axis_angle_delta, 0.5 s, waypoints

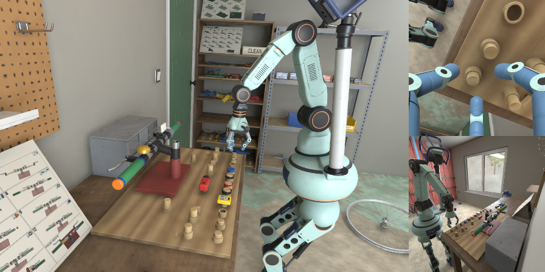R 314 101 958, 1 0 -100, 100 -1 1, 49, tips 0 -32 147, 28 16 146, -29 16 147. Base. Camera 255 1249 1410, 17 -93 -34, -98 -20 5

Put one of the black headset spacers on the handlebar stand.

position: 0.0 0.1 0.0; rotation: -0.31 0.13 -0.94 0.3; gripper: 4.9; index: 0.1 0.0 0.0; middle: 0.0 0.0 -0.1
base: 0.1 6.0 0.5
